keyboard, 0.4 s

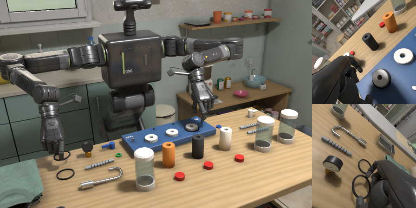R -351 549 866, 0 100 0, 35 0 -94, 32, tips 15 15 111, 15 78 111, 6 45 63, -10 43 56, -22 42 51. L 155 499 1046, 0 100 0, -27 0 96, 39, tips 15 -10 115, 15 -84 116, 6 -44 74, -10 -40 66, -21 -39 60. Camera 576, -1 39 92, 100 3 0

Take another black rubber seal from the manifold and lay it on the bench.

R> a1 f18 x15 L> a23 f20 s13 e1 z2 thumb 0 1 1
